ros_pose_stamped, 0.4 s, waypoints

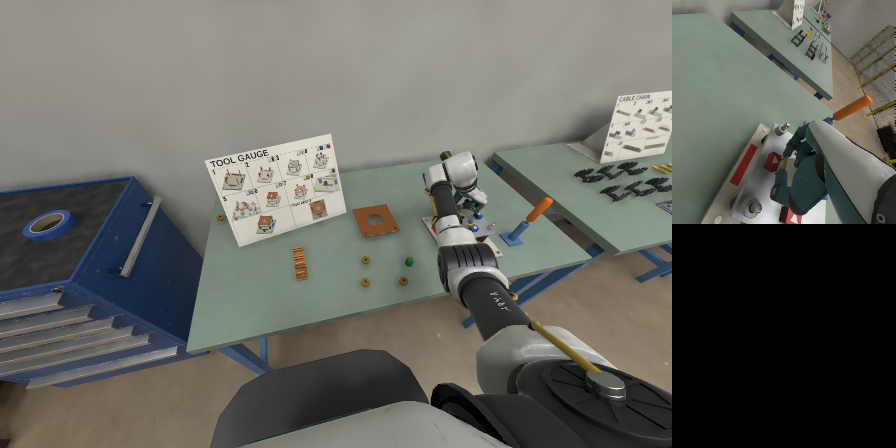R 531 -566 938, 1 5 -100, -4 -100 -5, 9, tips 18 29 106, 18 63 108, 7 43 67, -10 41 59, -21 40 54. Base. Head -12 48. Camera 74 -22 1502, 65 -14 -75, -21 -98 0
pose: {position: {x: 0.5315, y: -0.5660, z: 0.9383}, orientation: {x: -1.000, y: 0.018, z: -0.005, w: 0.024}}
gripper: {position: 0.0093}
thumb: {thumb_x: 0.0176, thumb_y: 0.0290, thumb_z: 0.1061}
index: {index_x: 0.0181, index_y: 0.0630, index_z: 0.1083}
middle: {middle_x: 0.0067, middle_y: 0.0435, middle_z: 0.0666}
ring: {ring_x: -0.0102, ring_y: 0.0409, ring_z: 0.0595}
little: {little_x: -0.0213, little_y: 0.0402, little_z: 0.0539}
base: {forward: 0.0000, left: 0.0000, turn_left: 0.000}
head: {pan: -0.210, tilt: 0.838}

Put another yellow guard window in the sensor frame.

pose: {position: {x: 0.5309, y: -0.5665, z: 0.9336}, orientation: {x: -1.000, y: 0.017, z: -0.006, w: 0.017}}
gripper: {position: 0.0059}
thumb: {thumb_x: 0.0173, thumb_y: 0.0309, thumb_z: 0.1053}
index: {index_x: 0.0181, index_y: 0.0580, index_z: 0.1063}
middle: {middle_x: 0.0067, middle_y: 0.0435, middle_z: 0.0671}
ring: {ring_x: -0.0102, ring_y: 0.0419, ring_z: 0.0585}
little: {little_x: -0.0208, little_y: 0.0402, little_z: 0.0537}
base: {forward: 0.0001, left: -0.0005, turn_left: -0.001}
